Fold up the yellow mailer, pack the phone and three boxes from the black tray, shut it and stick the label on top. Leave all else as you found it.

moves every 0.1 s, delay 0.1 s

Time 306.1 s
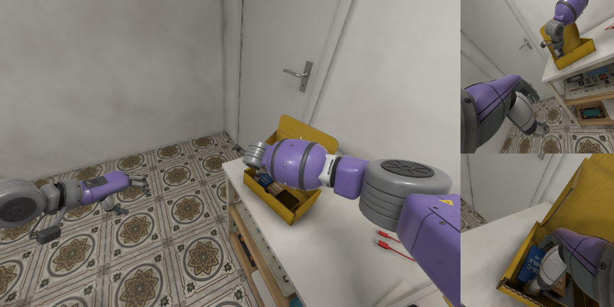C542 R533632361492600505578503563079t515502625i521595626m505596626r487596621e567559291 L434607319516597520439526425056t515488625i521418625m504417626r487418622e375534236

Rt500511501i500494501m500498500r500498500
Rt499500500i500499500m500499500r500500501
Rt500499500i500501500m500501500r500501500
Rt500499500i500502500m500502500r500502500
Rt500499500i500503500m500503500r500503500
Rt500498500i500503500m500503500r500503500
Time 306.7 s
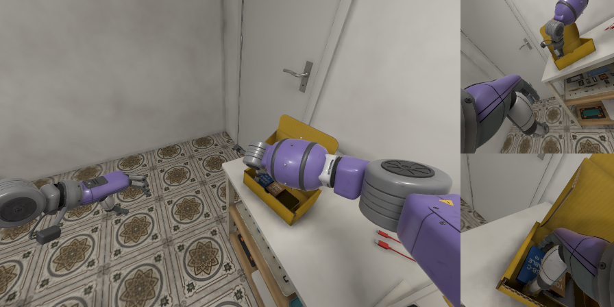C542 R533632361492600505578503563083t515499624i521598626m504598626r487597621e567559291 L434607319516597520439526425056t515488625i521418625m504417626r487418622e375534236

Rt500497500r500503500
Rt500496500i500499500
Ri500499500
Rt500498500r501500500
Ri500501500
hold
R500492500
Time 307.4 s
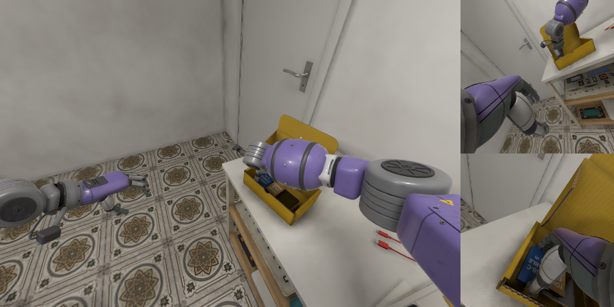C542 R533632361492600505578503563091t515494624i521600626m504600626r488601621e567559291 L434607319516597520439526425056t515488625i521418625m504417626r487418622e375534236

R500477500
R500467499e510482503
R499464497e510480503
R498462491e513480501
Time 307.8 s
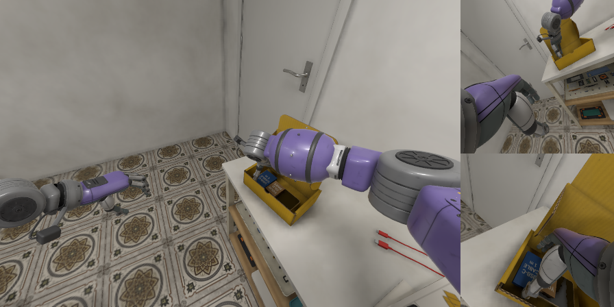C542 R533619361492600505578503563091t515494624i521600626m504600626r488601621e571553292 L434607319516597520439526425056t515488625i521418625m504417626r487418622e374534236

R495457483e515479500
R494453477500499500500e517478499
R495454475500497499500e517478497
R496455473500492498500e517477496
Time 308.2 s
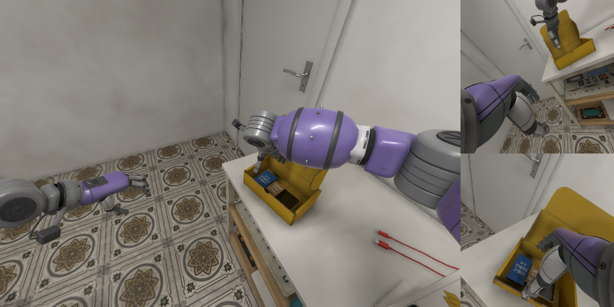C542 R531600352492600506577502564091t515494624i521600626m504600626r488601621e578543292 L434607319516597520439526425056t515488625i521418625m504417626r487418622e375534236

R496454472500487497500e519475494
R496456471500484496500e518476493
R496457472500483496500e517476492
R496456471500482496500e516475491
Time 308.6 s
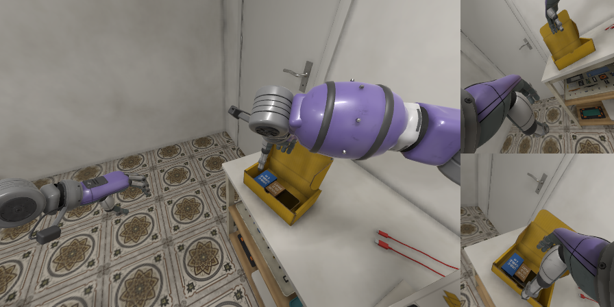C542 R530584341496600506564498577091t515494624i521600626m504600626r488601621e584536289 L434607319516597520439526425056t515488625i521418625m504417626r487418622e374534236

R495455470500481495500
R495455471500482495500
R496455471500482496500e513471488
R498467478500486497500e510474489
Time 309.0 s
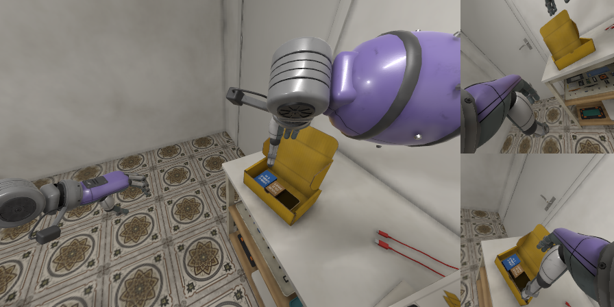C542 R528562327501600507537493592091t515494624i521600626m504600626r488601621e592522284 L434607319516597520439526425056t515488625i521418625m504417626r487418622e375534236

R499483489
R500496498499498500500
hold
hold
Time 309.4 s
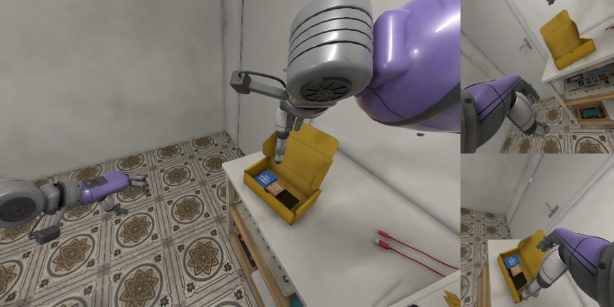C542 R528557324502600507531493595091t515494624i521600626m504600626r488601621e593518282 L434607319516597520439526425056t515488625i521418625m504417626r487418622e375533236

B498499500
B492495500
B483489500
B473484500
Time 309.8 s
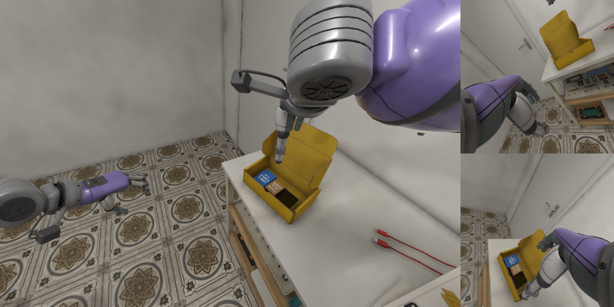C542 R528557324502600506531493595091t515494624i521600626m504600626r488601621e594518281 L434607318516597519439525425056t515488625i521418625m504417626r487418622e375533235

B465479500
B459475500
R500500499 B453471500
B448469500
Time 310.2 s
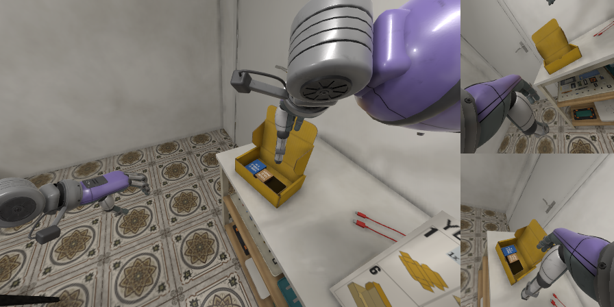C542 R528557324502600507531493595091t515494624i521600626m504600626r488601621e593518282 L434607319516597520439526425056t515488625i521418625m504417626r487418622e375533236

B444466499
B443465499
B442464500
B444466500
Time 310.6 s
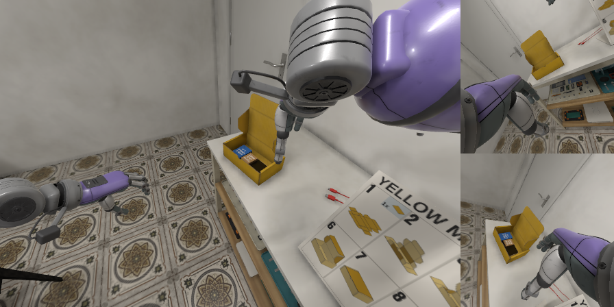C542 R528557324502600507531493595091t515494624i521600626m504600626r488601621e593518283 L434607319516597520439526425056t515488625i521418625m504417626r487418622e374534236

B446467500
B450470500
B455473500
B460476500
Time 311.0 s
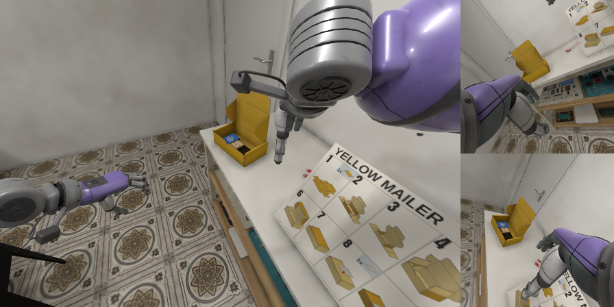C542 R528557324502600507531493595091t515494624i521600626m504600626r488601621e593518283 L434607319516597520439526425056t515488625i521418625m504417626r487418622e374534237

B467480500
B476485500
B485491500
B493496500
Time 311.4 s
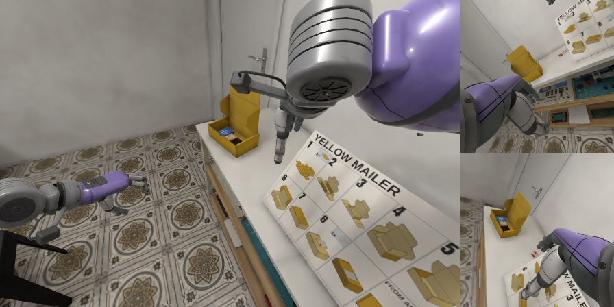C542 R528557325502600507531493595091t515494624i521600626m504600626r488601621e592518284 L433606319516597520439526425056t515488625i521418625m504417626r487418622e374534238

hold
hold
hold
hold
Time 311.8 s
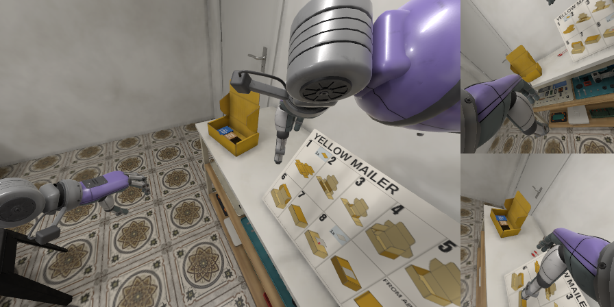C542 R528557324502600507531493595091t515494624i521600626m504600626r488601621e593518282 L434607319516597520439526425056t515488625i521418625m504417626r487418622e375533236

hold
hold
hold
R523500498500498499500t500501500i500499500m500501500r500497500
R547500495499495499500t500510502i500495501m500498500
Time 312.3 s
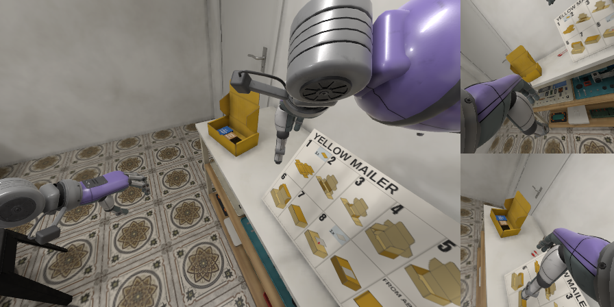C542 R529557324502600507531493595091t515494624i521600626m504600626r488600621e596519280 L434607319516597520439526425056t515488625i521418625m504417626r487418622e375533236

R558500493499494499500t500502500i500499500m500499500
R559500493499494498500t500507501i500497501m500498500e544509450
R555499494499495498500t500520501i500489501m500495500e537507449
R556499493499495498500t500501500i500500499m499500500e532508447
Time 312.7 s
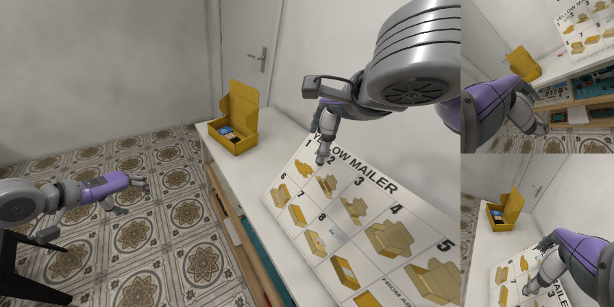C542 R553557322504600506522493597082t515501626i521596626m504599626r488598621e615523259 L434607319516597520439526425056t515488625i521418625m504417626r487418622e374533236

R556499493499494498500t500509500i500495500m500496500
R557499493499494498500t500486498i500507499m500501500
R556498493499495498500
R558498493499495498500i500505499
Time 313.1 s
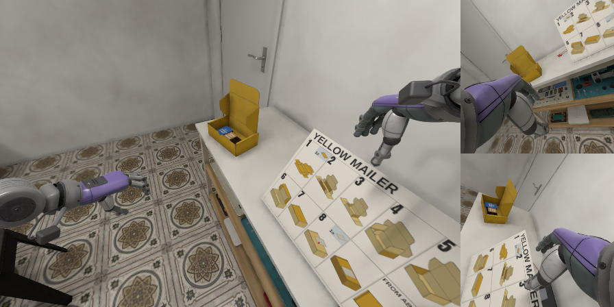C542 R574557319506600505515494599071t515508626i521592626m504596626r488598621e623526243 L434607319516597520439526425056t515488625i521418625m504417626r487418622e374533236

R558499494499494498500
R557500494499494498500
R554500494499495498500
R553502494499495498500
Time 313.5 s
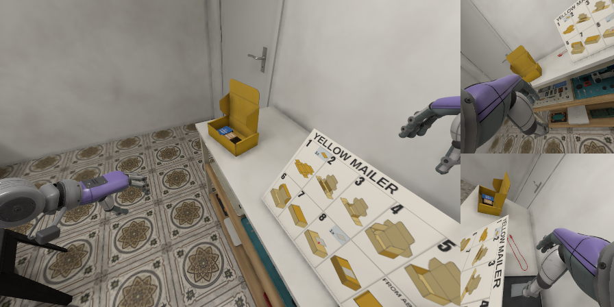C542 R602556316508600504505496600085t515497625i521597625m504597626r488598621e626530223 L434607319516597520439526425056t515488625i521418625m504417626r487418622e374533236

R552505494500495498500
R549508494500495498500
R545516493499495498500
R539524493499495498500
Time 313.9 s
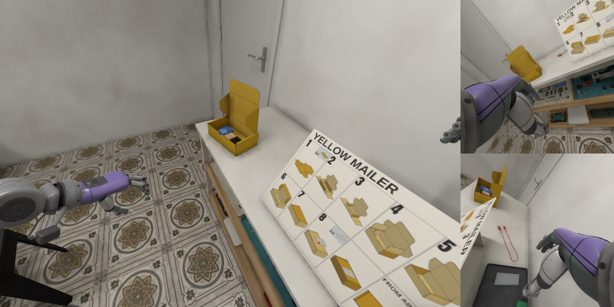C542 R624559314510599504497496600085t515497625i521597625m504597626r488598621e626531216 L434607319516597520439526425056t515488625i521418625m504417626r487418622e374533236

R534533493499495498500
R530541492499495498500e500505491
R526547493500496498500e499506494 Le500500499
R525551493500496498500
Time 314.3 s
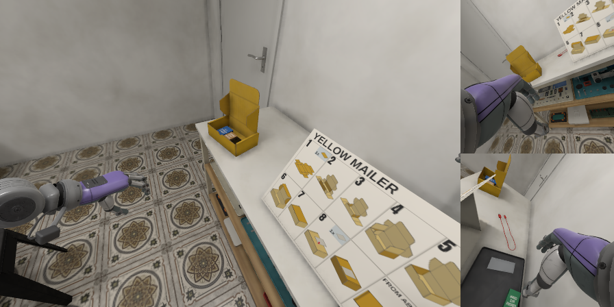C542 R639574310512599503490498599085t515497625i521597625m504597626r488598621e626532212 L434606318516597520439526425056t515488625i521418625m504417626r487418622e374533236

R524551492500496499500
R523553491499495499500
R523552491499495498500
R522548492500496498500
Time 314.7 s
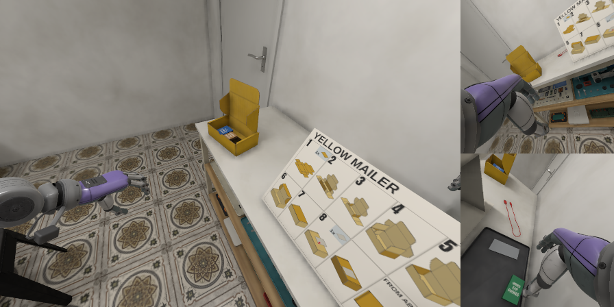C542 R649597307514599503483499599085t515497625i521597625m504597626r488598621e626533215 L434606318516597520439526425056t515488625i521418625m504417626r487418622e374533236

R514529495
hold
hold
hold
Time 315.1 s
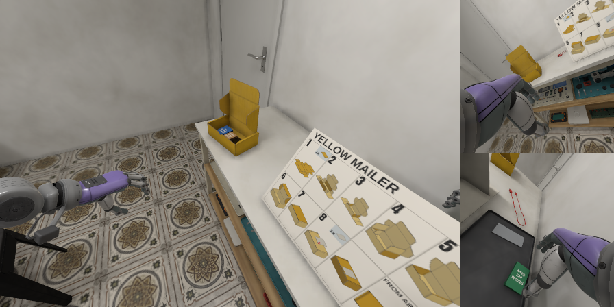C542 R654607305515599504480499598085t515497625i521597625m504597626r488598621e627534217 L434606318516597520439526425056t515488625i521418625m504417626r487418622e374533236

R500500500
hold
R501507500
R502519500
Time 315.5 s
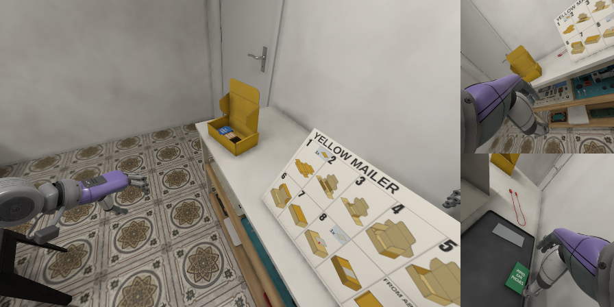C542 R654608305515599504480499598085t515497625i521597625m504597626r488598621e627535217 L434606318516597520439526425056t515488625i521418625m504417626r487418622e374533236

R503529501
R503532501
R503531500
R502530500e499505518
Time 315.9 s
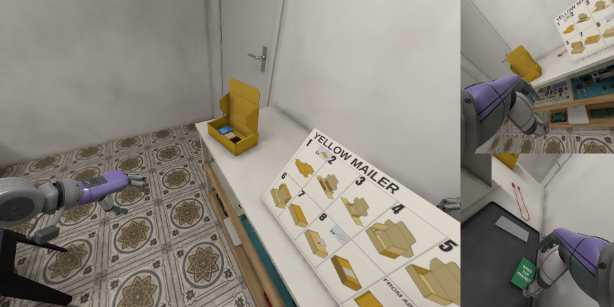C542 R656621305515599504480499598085t515497625i521597625m504597626r488598621e626537223 L434606318516597520439526425056t515488625i521418625m504417626r487418622e374533236

R502526500
R502520501
R500519499
R500515500
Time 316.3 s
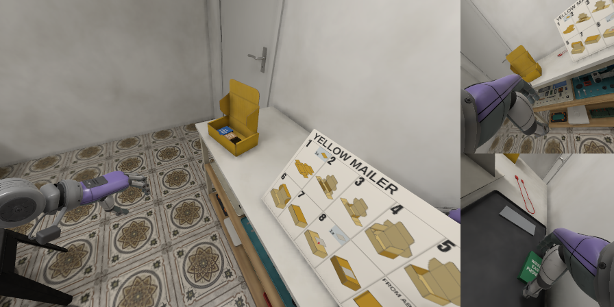C542 R656631305515599504480499598085t515497625i521597625m504597626r488598621e626541230 L434607319516597520439526425056t515488625i521418625m504417626r487418622e374534236

R499512500
hold
hold
R500500500
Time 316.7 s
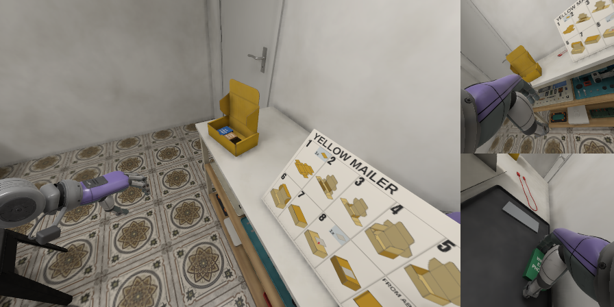C542 R656635305515599504480499598085t515497625i521597625m504597626r488598621e625542231 L434607319516597520439526425056t515488625i521418625m504417626r487418622e375533236

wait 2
Rt500505500i500494500m500495500r500494500
Rt500511500i500489500m500490500r500488500
Rt500511500i500488500m500489500r500488500
Rt500510500i500488500m500489500r500489500
Rt500502500i500498500m500500499r500497500
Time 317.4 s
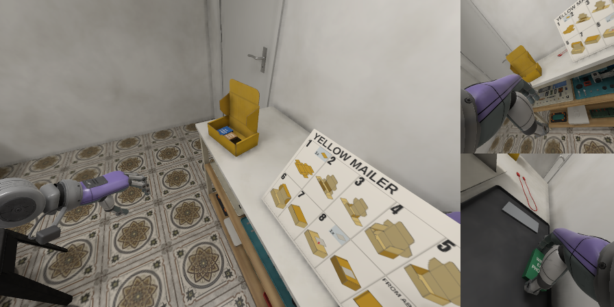C542 R656634306515599504481499598067t515505625i521588625m504588626r488586621e625542231 L434607319516597520439526425056t515488625i521418625m504417626r487418622e375533236

Rt500511500i500496500m500500499
Rt500520499i500493500m500499499r500499500
Rt500521499i500491500m500496500r500498500
Rt500522498i500488499m500493499
Ri500487499m500492499
hold
Rr500497500
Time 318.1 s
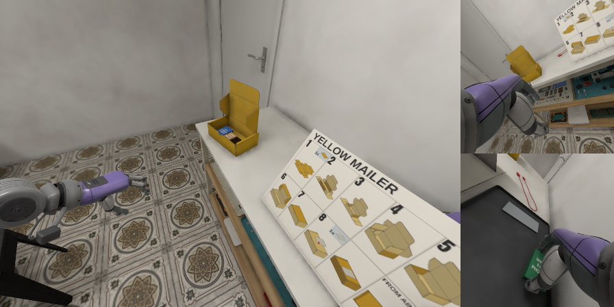C542 R656634305515599504481499598065t515507625i521587625m504587625r488586622e625542231 L434607319516597520439526425056t515488625i521418625m504417626r487418622e375533236

hold
R500495500
R500485499
R500475499
R499467499
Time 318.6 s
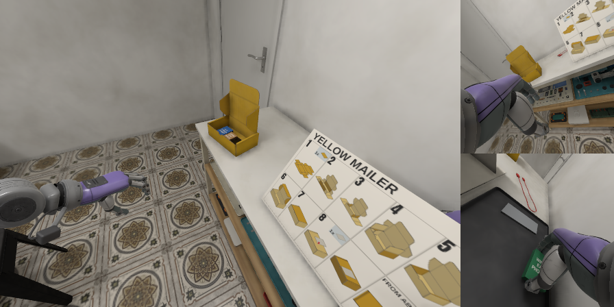C542 R656630305515599504480499598065t515507625i521586625m504587625r487586622e626540228 L434607319516597520439526425056t515488625i521418625m504417626r487418622e374533236

R497462500
R496458499
R495455499
R494455498
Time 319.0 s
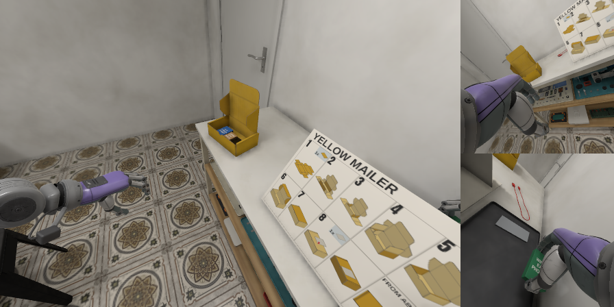C542 R655614305515599504481499598065t515507625i521586625m504587625r487586622e627535218 L434607319516597520439526425056t515488625i521418625m504417626r487418622e374533236

R496465498
R498483499
hold
hold
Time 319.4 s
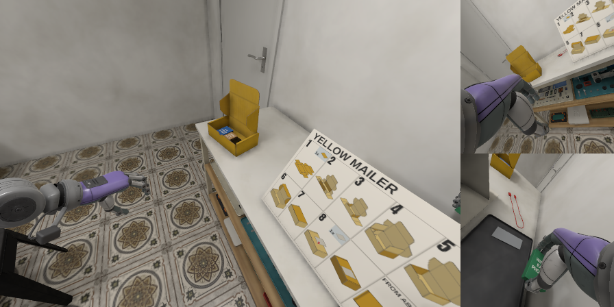C542 R653602304515599504481499598065t515507625i521586625m504587625r487586622e626534214 L434607319516597520439526425056t515488625i521418625m504417626r487418622e375533236

hold
hold
R500476500
R500452500
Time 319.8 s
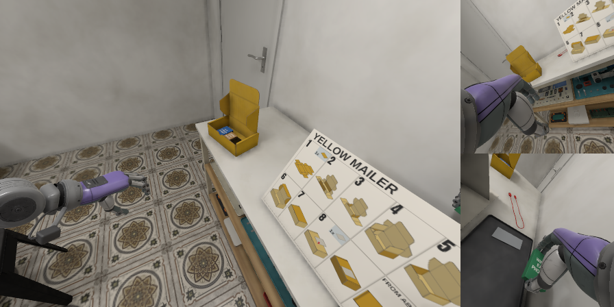C542 R653598304515599504480499598065t515507625i521586625m504587625r487586622e626533213 L434607319516597520439526425056t515488625i521418625m504417626r487418622e374533236

R499441499
R497442499
R495444500
R493450500e501500504
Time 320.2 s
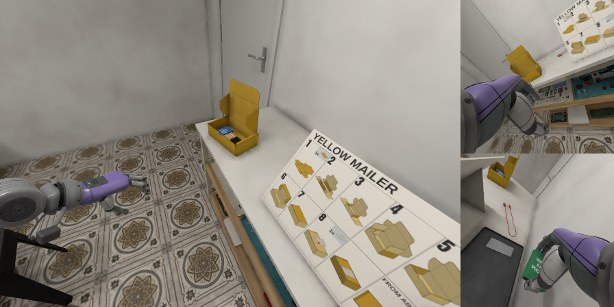C542 R652573304515599504481499598065t515507625i521586625m504587625r487586622e626532211 L434607319516597520439526425056t515488625i521418625m504417626r487418622e374533236

R486456502499501500500e501500505
R478463503500502500500e501499504
R469473505500503501500e500499502
R461481505500503501500
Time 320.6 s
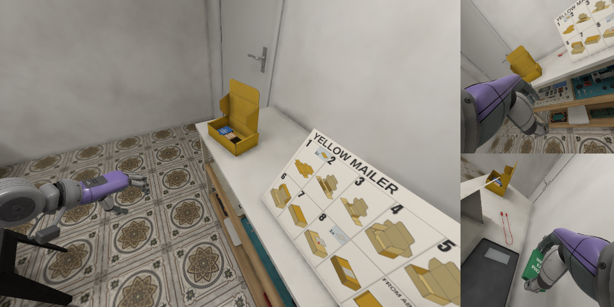C542 R643557305515599503483499599065t515507625i521586625m504587625r487586622e626531212 L434607319516597520439526425056t515488625i521418625m504417626r487418622e374533236

R454490507500504501500
R448496508501505502500
R444500509501505502500
R443500509501505502500
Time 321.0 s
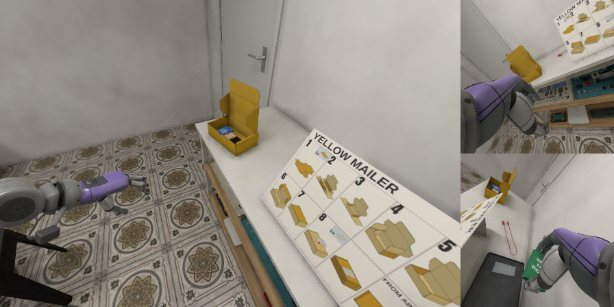C542 R621554308514599503490498599065t515507625i521586625m504587625r487586622e626531213 L434606319516597520439526425056t515488625i521418625m504417626r487418622e374533236

R444501509500505502500
R444501509500505502500
R445501509501505502500
R444501510501505502500e498496535
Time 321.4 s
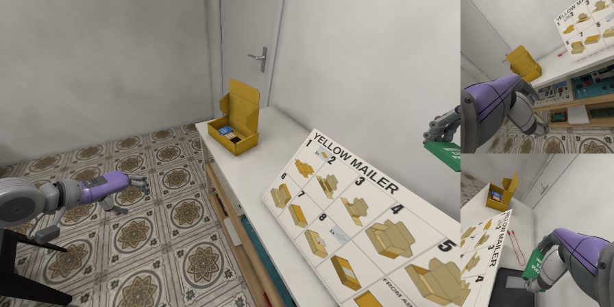C542 R597555312512599503498497600065t515507625i521586625m504587625r487586622e627530223 L434606319516597520439526425056t515488625i521418625m504417626r487418622e374533236

R445501510501505502500e496493540
R446502510500505502500e492492543 Le500500501
R446503510500505502500e489492548
R444502510501505502500e483492553
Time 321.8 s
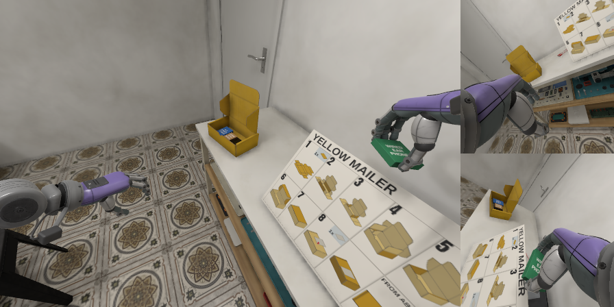C542 R573556316509600503506496600065t515507625i521586625m504587625r487586622e623527243 L434607319516597520439526425056t515488625i521418625m504417626r487418622e374534236

R444501510501505502500e477491554
R444502510501505502500
R445502509501505501500
R444502509500505501500
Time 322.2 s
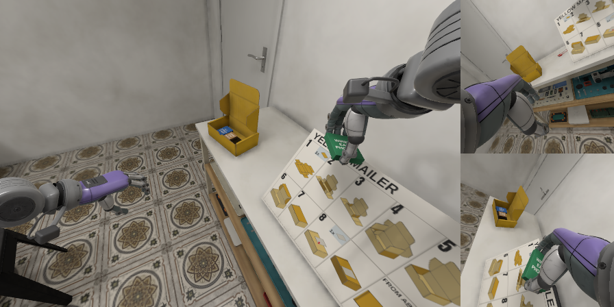C542 R549556320508600504514495599065t515507625i521586625m504587625r487586622e611523266 L434607319516597520439526425056t515488625i521418625m504417626r487418622e374533236

R443500509501506502500e453490549
R446500508501505502500e453490541
R466499505
R489500502
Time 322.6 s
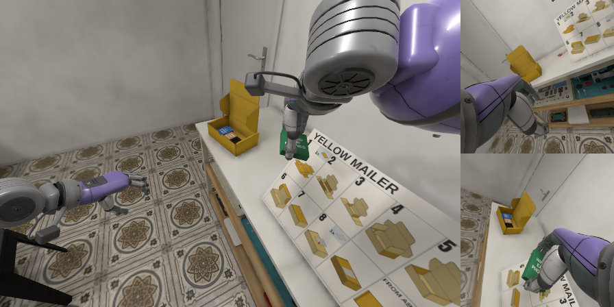C542 R528556323506600504520495598065t515507625i521586625m504587625r487586622e594520282 L434607319516597520439526425056t515488625i521418625m504417626r487418622e375533236

hold
Rt499521498r501497500
R500500500500500500500
hold
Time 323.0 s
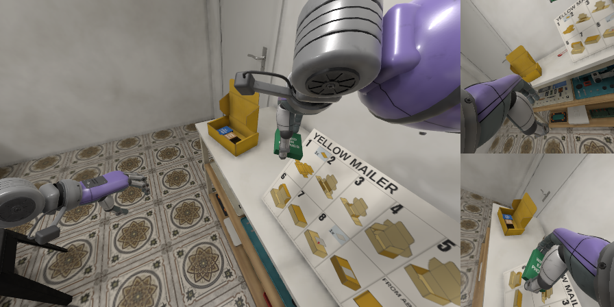C542 R528556324506600504520494598065t515507624i521586625m504587625r488586622e594520282 L434607319516597520439526425056t515488625i521418625m504417626r487418622e374533236

hold
B501502499
B502504497
B503506496
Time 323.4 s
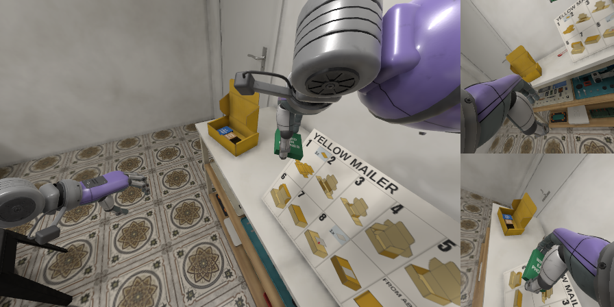C542 R528556324506600504520494598065t514507624i521586625m504587625r488585622e594520282 L434606319516597520439526425056t515488625i521418625m504417626r487418622e374533236

B503508494
B504509493
B505511492
R500500500500501500500 B506513491
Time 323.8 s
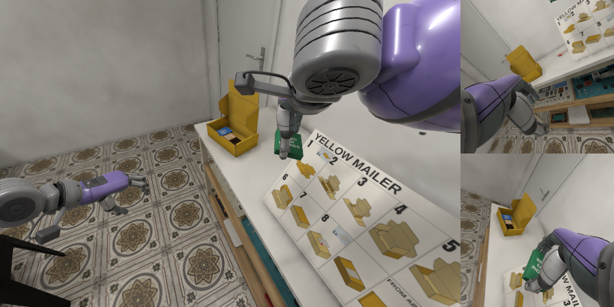C542 R528556324506600504520494598065t514507624i521586625m504587625r488585622e594520282 L434607319516597520439526425056t515488625i521418625m504417626r487418622e374533236

Rt501522498i499488500 B507515489
B508517487
B509519486
B509520485
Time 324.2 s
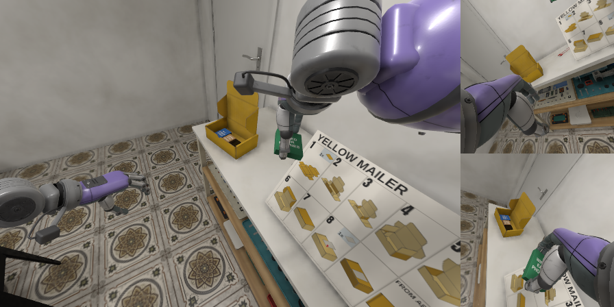C542 R528556324506600504521494598065t515507624i520586625m504587625r488585622e594520283 L434607319516597520439526425056t515488625i521418625m504417626r487418622e374533236

B510522484
B511523483
B511525482
B512526481
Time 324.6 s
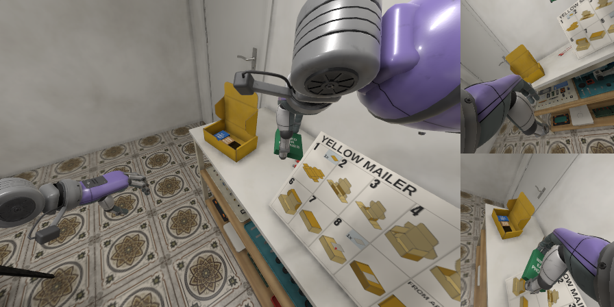C542 R528556323506600504521494598065t515507624i520586625m504587625r488585622e594520282 L434607319516597520439526425056t515488625i521418625m504417626r487418622e374533236

B513528479
B514529479
B514530478
B515532477
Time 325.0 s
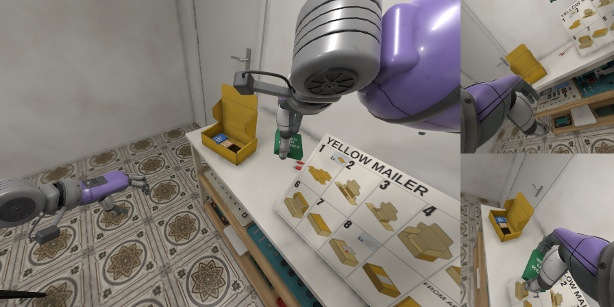C542 R528556323506600504521494598065t515507624i520586625m504587625r488585622e594520282 L434607319516597520439526425056t515488625i521418625m504417626r487418622e374533236

B515533475
B516534474
Rt502521499 B517535474
B517536474
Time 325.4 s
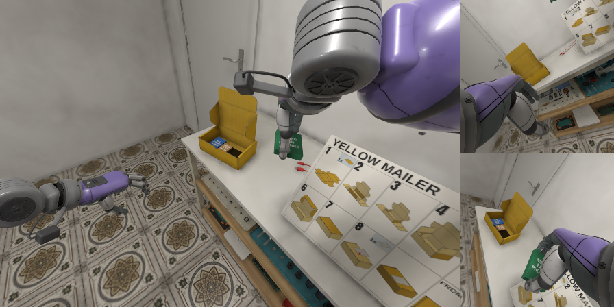C542 R528556324506600504521494598065t515507624i520586625m504587625r488585622e594520283 L434606319516597520439526425056t515488625i521418625m504417626r487418622e374533236

B517537474
B518538472
B518538472
B518538471
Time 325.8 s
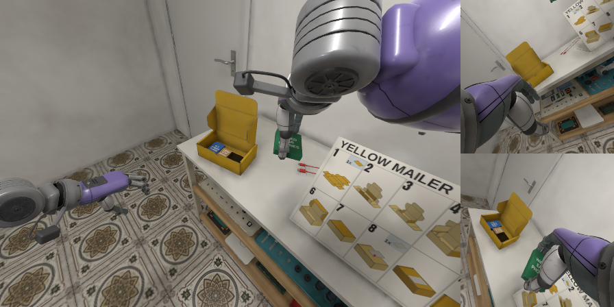C542 R528556323506600504521494598065t516507625i520586625m504587625r488585622e594520282 L434607319516597520439526425056t515488625i521418625m504417626r487418622e375533236

Rt500522498m500494500 B519539471
B519541470
B519541470
B519541470
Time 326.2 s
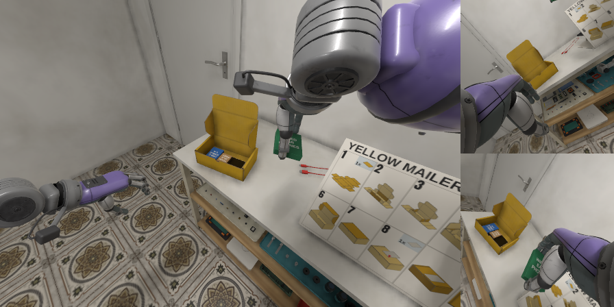C542 R528556323506600504521494598065t516507625i520587625m504587626r488585622e594520282 L434607319516597520439526425056t515488625i521418625m504417626r487418622e375533236

B520541470
B520541469
B519540470
B519540470
